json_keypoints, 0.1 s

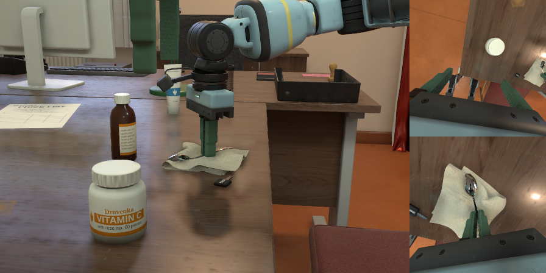R 469 -458 18, 1 -1 -100, 54 -84 1, 6. L 482 -73 236, 0 0 -100, 0 -100 0, 110. Camera 378 409 283, 11 -96 -26, -99 -11 1
{"right": {"points": [468.3, -457.4, 137.8, 462.0, -447.1, 17.7, 476.1, -469.3, 17.9]}, "left": {"points": [481.7, -72.9, 356.1, 481.7, -137.9, 236.1, 481.6, -7.9, 236.1]}}

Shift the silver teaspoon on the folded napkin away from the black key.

{"right": {"points": [468.3, -457.6, 140.3, 462.1, -447.4, 20.2, 475.9, -469.0, 20.4]}, "left": {"points": [481.6, -73.0, 356.2, 481.6, -138.0, 236.1, 481.6, -8.0, 236.2]}}
